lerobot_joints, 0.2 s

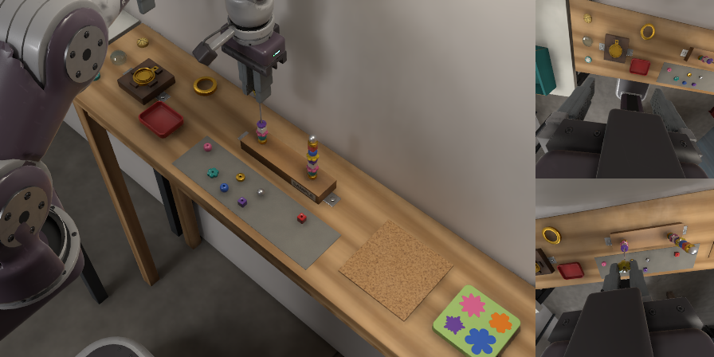R joints -14 57 10 76 0 37 12, 532 -71 166, 0 0 -100, 4 -100 0, 19. L joints 0 36 12 94 0 37 0, 490 188 258, 0 0 -100, 0 -100 0, 94. Torso joints 906. Base. Camera -2 -655 976, 41 44 -80, 69 -72 -5
{"right_j1.pos": -14.1, "right_j2.pos": 57.0, "right_j3.pos": 10.2, "right_j4.pos": 75.6, "right_j5.pos": 0.0, "right_j6.pos": 37.1, "right_j7.pos": 11.6, "right_grip.pos": 20, "left_j1.pos": -0.2, "left_j2.pos": 36.1, "left_j3.pos": 12.5, "left_j4.pos": 93.9, "left_j5.pos": -0.1, "left_j6.pos": 37.4, "left_j7.pos": 0.3, "left_grip.pos": 100, "t1.pos": 906.1, "forward.pos": 0.0, "left.pos": 0.0, "turn_left.pos": 0.0}

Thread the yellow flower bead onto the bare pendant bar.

{"right_j1.pos": -14.1, "right_j2.pos": 58.7, "right_j3.pos": 10.7, "right_j4.pos": 74.7, "right_j5.pos": 0.0, "right_j6.pos": 35.8, "right_j7.pos": 11.7, "right_grip.pos": 0, "left_j1.pos": -0.2, "left_j2.pos": 36.1, "left_j3.pos": 12.5, "left_j4.pos": 94.0, "left_j5.pos": -0.1, "left_j6.pos": 37.4, "left_j7.pos": 0.3, "left_grip.pos": 100, "t1.pos": 906.1, "forward.pos": -0.1, "left.pos": -0.1, "turn_left.pos": 0.0}
